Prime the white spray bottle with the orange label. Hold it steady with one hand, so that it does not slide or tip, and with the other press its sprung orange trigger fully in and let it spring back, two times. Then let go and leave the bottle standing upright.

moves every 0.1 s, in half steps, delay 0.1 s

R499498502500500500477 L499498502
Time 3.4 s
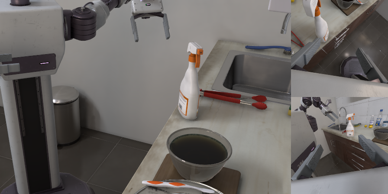C528 R414604492588507548548490413104e299634474 L516605556519573434403505478104e486581655

R520498501499502502500 L504506501498500499500
R551496500498504506500 L513516500496500499500e500518503
R581494498498506509500 L521524499493500499500
R601490496498508512500 L527528498492500501500
R611490496498508512500 L527532498490500500500
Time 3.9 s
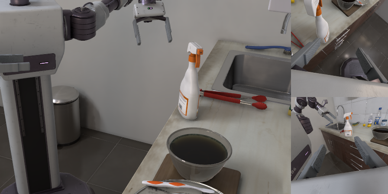C528 R423603492588510546547491412081e310634465 L518607555519571433403505478104e487585656

R612490497497508513500 L530534498490500500500
R611490496497510513500 L531536499488500498500
R611488496497510513500 L531536499488500498500
R611490496497510513500 L531536499488500498500
R611490496499510514500 L530536498490500500500
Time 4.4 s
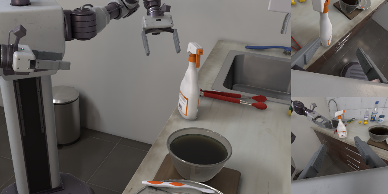C528 R455601490589522539541495409081e343626450 L527618554519564425402503478104e488598656

R609490495497510513500 L530538498491500498500
R609490495497510513500 L530538498490500497500
R609488495498510512500 L531536499488500498500
R609488495498510512500 L531536499488500498500
R609490495498510512500 L530534498490500500500
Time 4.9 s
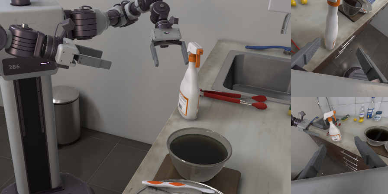C528 R480599489589532533535498406081e373613448 L535627553519557420402502478104e487610656

R608492496497510513500 L527534498490500500500
R607498498497510513500 L527530498490500500500
R604508504498510512500 L524528499491500498500
R593518508497510510500 L520524501493500499500e502532491
R577526510498508509500 L516520500493500499500
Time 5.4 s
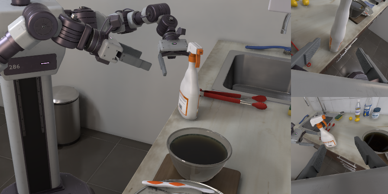C528 R509599489587543526529500404081e397599455 L543636552518550415402500479104e487618654

R548520507498506506500 L510514500
R517510504 L503506500498498499500
hold
R494498501
hold
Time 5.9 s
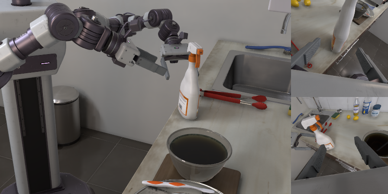C528 R520603490585547522525499403081e406595461 L546639552519547414402500478104e487622653

L499498502
hold
L496496502
R496496502
L496496502
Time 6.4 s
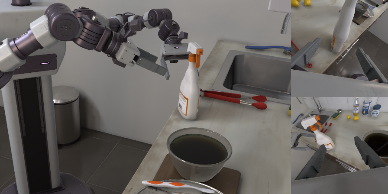C528 R520603490585547522525500403081e406596461 L546639552519547414402500478104e487622653

hold
hold
R496498502 L500500497
L503512477500502500500
L509526453500504500500
L515536433
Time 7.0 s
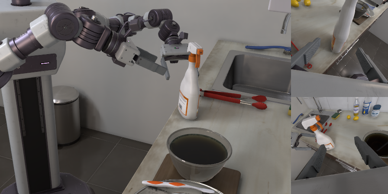C528 R520603490586547522525500403081e406595461 L546640551519547414402500479104e488622653

L516542423500504500500e558520459
L513540426
L511534435
L507526447
L504518460
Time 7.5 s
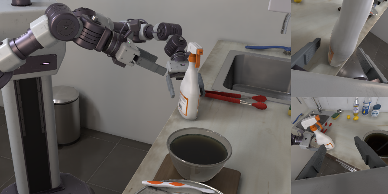C528 R520603490585547522525500403081e406595461 L550649534516547413402499482104e501626644

L502510478
hold
hold
hold
hold
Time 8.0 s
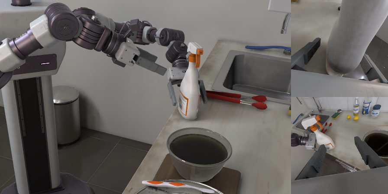C528 R520603490585547522525500403081e406595461 L551653527516547413402499481104e505626641

hold
L496498499
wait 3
L499496502498500499460
L499498502498500499460
L496498502500500500460
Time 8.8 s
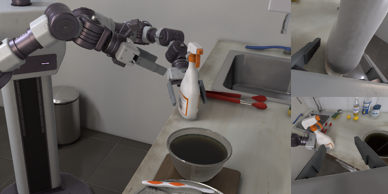C528 R520603490585547522525500403081e406595461 L551653527516547413402500481104e505626641

L496498502500500500460
L497496500501500498460
L497498500501500498460
L497498500500500500500
hold
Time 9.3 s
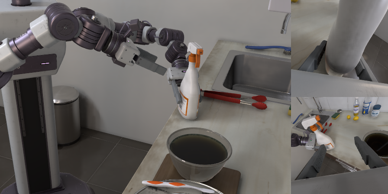C528 R520603490585547522525500403081e406595461 L551653527517547413402500481064e505626641

hold
hold
hold
hold
L496476499e508498493
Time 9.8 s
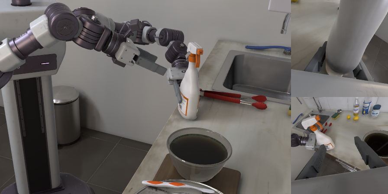C528 R520603490585547522525500403081e406595461 L551653527517547413402500481056e505626641

L493456492500502500500e516490490
L487440464498510499500
L476444440498518499500
L469464417498524499500
L465486406498526499500
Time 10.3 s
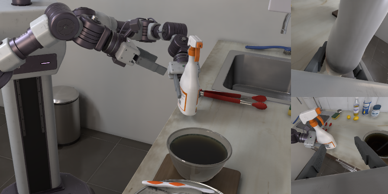C528 R520603490585547522525500403081e406595461 L548644519509548413401500490056e511622636

L465500403498526499500e565466431
L466500411497524498500
L471498428496522499500
L477496446497518500500
L487494472
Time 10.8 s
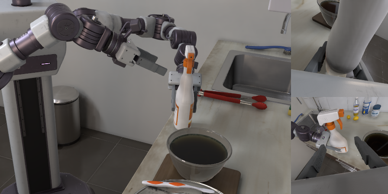C528 R520603490585547522525500403081e406595461 L540645496490547413401500511056e527612620

L493494492498502499500
hold
hold
hold
hold
hold
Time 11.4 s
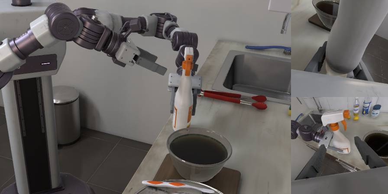C528 R520603490585547522525500403081e406595461 L540646494488547413401500514056e529609617

L497492500
hold
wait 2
R521512509 L496510502e504490495
R549528516 L496526502e505486494
R569542522 L498534503e506484492
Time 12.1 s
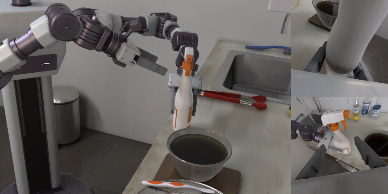C528 R521604490586547522525500403081e407596461 L540646493488547413401500514056e529608616

R577546523 L499526504e505486494
R572542522 L498512503
R562536519 L496498502
R549528516
R535518510
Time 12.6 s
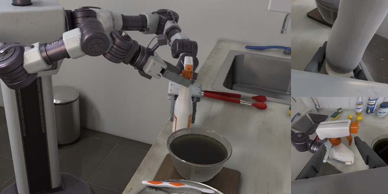C528 R540615496585547522525500403081e420598473 L540653493488547413401500513056e530606616

R518508507
hold
hold
R494498501
hold
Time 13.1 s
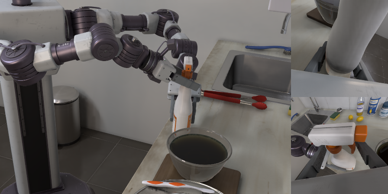C528 R546618497585547522525500403081e424598477 L540653493488547413401500513056e530606616

hold
hold
R493496502
hold
hold
R495498503
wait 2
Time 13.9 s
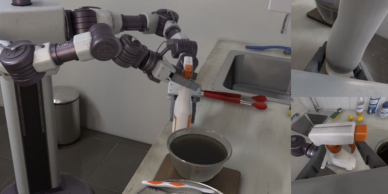C528 R545618497585547522525500403081e424598477 L540653493488547413401500514056e530606616

R496496499500500500460
R497496498
hold
hold
hold
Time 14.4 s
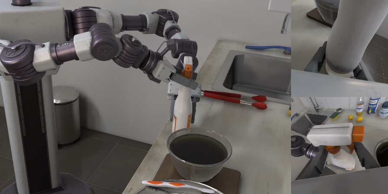C528 R546618496585547522525500403067e424597477 L540653493488547413401500514056e530606616

hold
hold
R494498498
hold
hold
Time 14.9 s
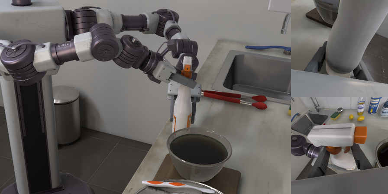C528 R546618497585547523526501403053e424597477 L540653493487547413401501515056e530605616

R494496498498502499523
hold
hold
hold
hold
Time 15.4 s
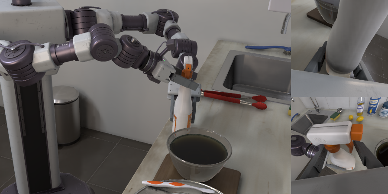C528 R545618496585547522525500403073e424598477 L540653493488547413401500513056e530606616

R496498502
hold
hold
R496496502500500500465
hold
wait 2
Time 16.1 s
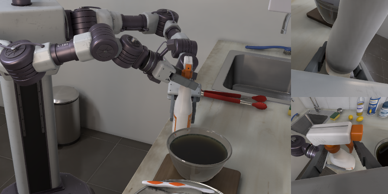C528 R546618496585547522525500403066e424597477 L540653493488547413401500513056e530606616

hold
hold
hold
hold
hold
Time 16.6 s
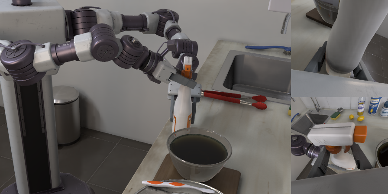C528 R546618497585547523526501403052e424597477 L540653493487547413401500515056e530605616

hold
R496496499498504499529
hold
hold
hold
hold
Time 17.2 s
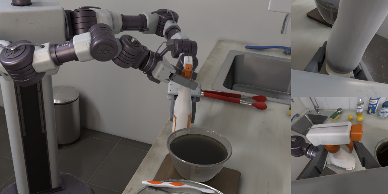C528 R545618496586547522525500403072e424598477 L540653493488547413401500514056e530606616

hold
hold
hold
R489494501
R477488497
R462480493
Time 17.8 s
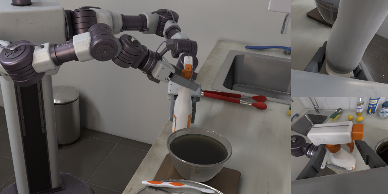C528 R545617496586547522525500403082e423598477 L540653493488547413401500513056e530606616

R450472489
R439464487
R428460484
R421456483
R420456482
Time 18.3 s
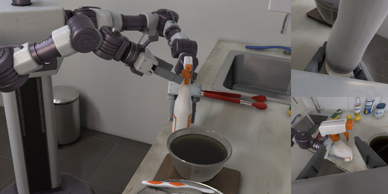C528 R531610493586547521524500403082e414598467 L540653493488547413401500514056e530606616

R426458484
R434464486e466492475
R452474493
R476486498
hold
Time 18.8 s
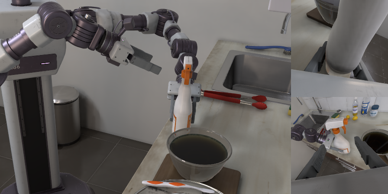C528 R516601489586547521524500403082e403596459 L540653493488547413401500514056e530606616

hold
R496498502
hold
hold
R496496499
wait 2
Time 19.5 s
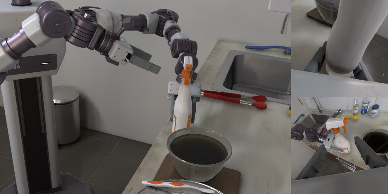C528 R515601489586547522524500403082e403596459 L540653493488547413401500514056e530606616

R496498502
hold
L498490503
L498474506
L500452510497498500500
L507444533498492499500
L515450561498484499500
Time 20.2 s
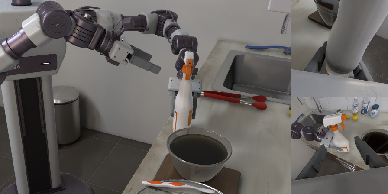C528 R516601488586547522525500403082e403595458 L540648495489547412401500512056e529606617

L524470586497476500500
L530490598497472500500e440540572
L530502601500472500500e435540569
L529504592500474500500e438532558
L523502577500478500500e448520546
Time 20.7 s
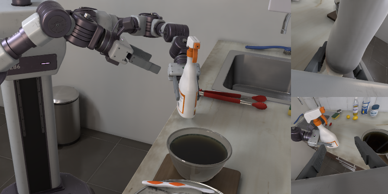C528 R515601489586547522525500403082e403596458 L547644517508547412400500491056e516615634

L517502562500484500500e460510534
L508498535500492500500e479506517
L502498514
hold
hold
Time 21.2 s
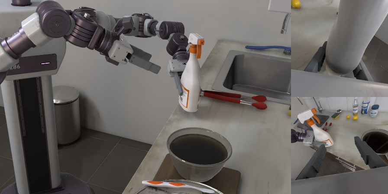C528 R515601489586547522524500403082e402595458 L551645527516547413402500481056e507618642

hold
L496510502
L496526502
L498532503
L498526503
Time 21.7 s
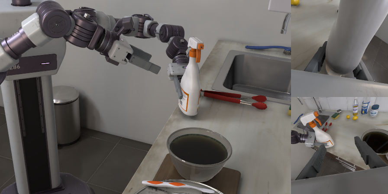C528 R515601489586547522524500403082e403596458 L551650527516547413402500482056e506619642

L496514502
hold
hold
R496498502
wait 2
L496496502500498500540
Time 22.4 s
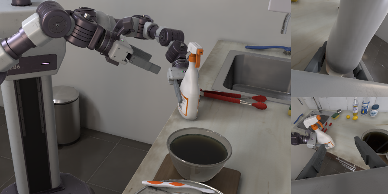C528 R515601489586547522524500403082e403596458 L551653527516547413402500482056e506620642

L496496502500498500540
L496496502498500499540
L498500503500500500540
L499502502500500500535
hold
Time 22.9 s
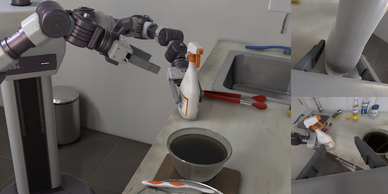C528 R515601489586547522524500403082e403596458 L551652527517547413402500481078e506620642

hold
hold
hold
hold
L498496503
L495488516
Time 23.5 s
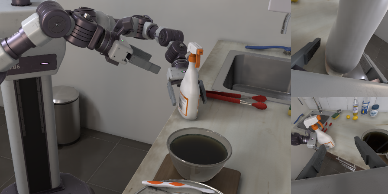C528 R515601489586547522524500403082e403596459 L551653527517547413402500481104e506620642

L491478534e479500517
L488468554e462500528
L483460566
L482452577
L482444583
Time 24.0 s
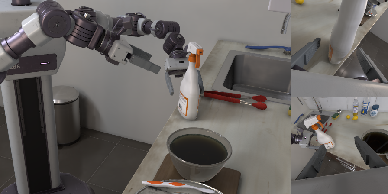C528 R515601489586547522525500403082e403595458 L549647537517547413402500481104e498619648

L481438585e447474534
L481436582
L483440573
L485448560
L491468537
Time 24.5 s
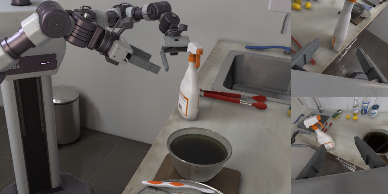C528 R515601489586547522525500403082e403596458 L545632559517547413402500481104e484612657

L496486512
hold
L498498499
hold
hold
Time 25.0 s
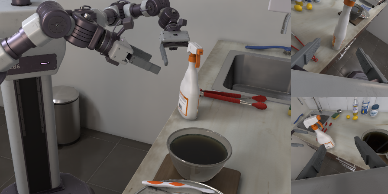C528 R515601489586547522525500403082e403596459 L544629561517547413402500481104e481609659

hold
L498498503
L498500503
hold
hold
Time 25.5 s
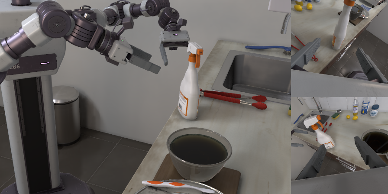C528 R515601489586547522524500403082e403596459 L544629562517547413402500481104e481609659

hold
hold
hold
hold
hold
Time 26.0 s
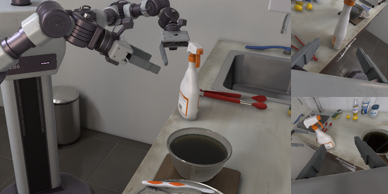C528 R515601489586547522524500403082e403596459 L544629562517547413402500481104e481610659

hold
hold
hold
hold
hold
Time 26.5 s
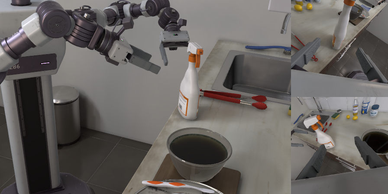C528 R515601489586547522524500403082e403596459 L544629562517547413402500481104e481610659

done
